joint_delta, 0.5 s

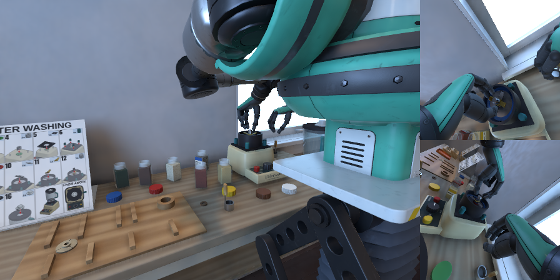R joints -61 139 14 78 -148 -45 -119, 540 -271 150, 12 24 -96, 42 87 26, 10, tips 15 35 124, 21 59 125, 4 60 125, -12 60 122, -27 62 109. L joints 77 0 -83 76 36 -91 87, 520 -112 184, 0 -1 -100, -98 -22 0, 26, tips 15 -26 124, 24 -67 125, 6 -67 125, -10 -40 66, -21 -39 59. Torso joints 336. Base. Camera -214 372 343, 90 -36 -24, -38 -92 -3

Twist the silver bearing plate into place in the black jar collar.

R498500501499500500500501t500500500i500500500m500500500r500500500l500500500 L536432465406548430643501t500500500i500500500m500500500r500500500l500500500 T501 B500500500
